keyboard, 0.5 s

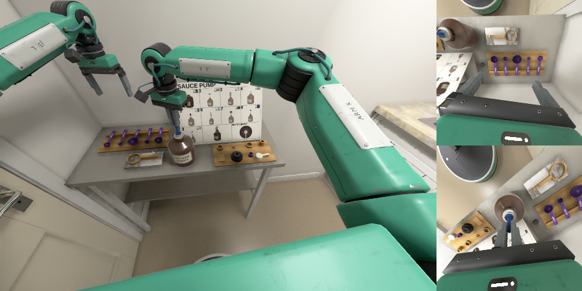R -161 333 443, 0 100 0, -94 0 34, 9. L -390 255 522, 0 100 0, -100 0 8, 110. Camera 548, 0 72 69, 100 0 0

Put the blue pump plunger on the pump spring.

R> a1 f12 w1 x3
